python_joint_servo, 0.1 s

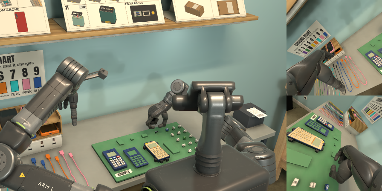R joints 76 33 -48 56 92 -88 -62, 607 -231 46, -1 1 -100, 19 98 1, 7, tips 17 32 106, 18 63 108, 6 44 75, -10 40 66, -22 39 60. L joints 114 49 -67 106 80 -101 53, 480 216 303, 0 0 -100, -100 0 0, 96, tips 15 12 123, 21 -106 124, 4 -106 125, -13 -107 122, -28 -104 102. Torso joints 234. Base. Camera -423 478 864, 76 -46 -46, -49 -87 6
right.servo_j([1.323, 0.570, -0.840, 0.976, 1.607, -1.536, -1.080])
right.gripper.move(0.007)
right.move_thumb(0.017, 0.032, 0.106)
right.move_index(0.018, 0.063, 0.108)
right.move_middle(0.006, 0.044, 0.075)
right.move_ring(-0.010, 0.040, 0.066)
right.move_little(-0.022, 0.039, 0.060)
left.servo_j([1.986, 0.854, -1.174, 1.848, 1.400, -1.767, 0.934])
left.gripper.move(0.096)
left.move_thumb(0.015, 0.012, 0.123)
left.move_index(0.021, -0.106, 0.124)
left.move_middle(0.004, -0.106, 0.125)
left.move_ring(-0.013, -0.107, 0.122)
left.move_little(-0.028, -0.104, 0.102)
torso.move(0.234)
base.move(0.000, 0.000, 0.000)

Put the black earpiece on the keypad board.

right.servo_j([1.385, 0.467, -0.866, 0.701, 1.608, -1.626, -1.393])
right.move_ring(-0.009, 0.040, 0.066)
right.move_little(-0.021, 0.039, 0.060)
left.servo_j([1.987, 0.854, -1.174, 1.849, 1.401, -1.767, 0.934])
